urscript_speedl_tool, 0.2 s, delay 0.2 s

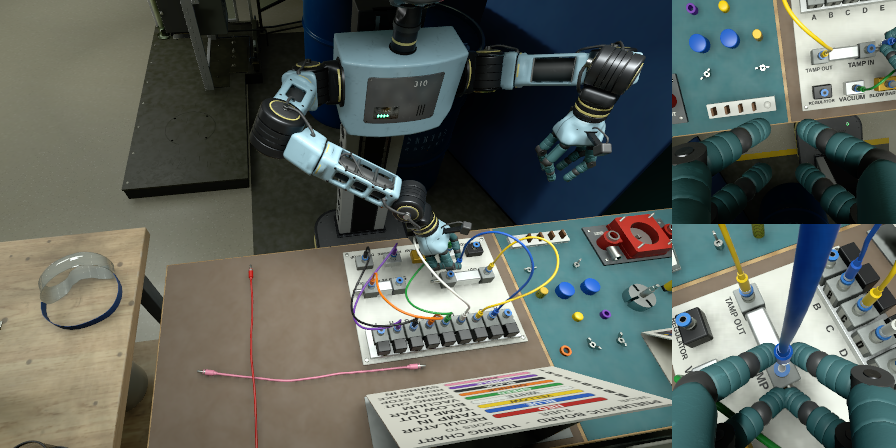R 293 815 465, 57 80 -19, -28 -3 -96, 5, tips 19 -11 130, 19 10 131, -19 5 130, -19 -4 130. L 485 609 575, 0 99 -13, -100 0 -1, 17, tips 18 17 131, 19 -17 131, -19 -17 131, -19 17 131. Base. Camera 1786, 2 82 57, 100 -3 0

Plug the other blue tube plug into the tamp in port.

speedl(in_tool([-0.032, -0.002, 0.041, 0.00, 0.00, 0.00]), a=5) # right
rq_move(255) # right
set_thumb([0.000, 0.000, 0.000]) # right
set_index([0.000, 0.000, 0.000]) # right
set_middle([0.000, 0.000, 0.000]) # right
set_ring([0.000, 0.000, 0.000]) # right
speedl(in_tool([0.000, 0.000, 0.000, 0.00, 0.00, 0.00]), a=5) # left
rq_move(215) # left
set_thumb([0.000, 0.000, 0.000]) # left
set_index([0.000, 0.000, 0.000]) # left
set_middle([0.000, 0.000, 0.000]) # left
set_ring([0.000, 0.000, 0.000]) # left
set_base([0.000, 0.000, 0.00])
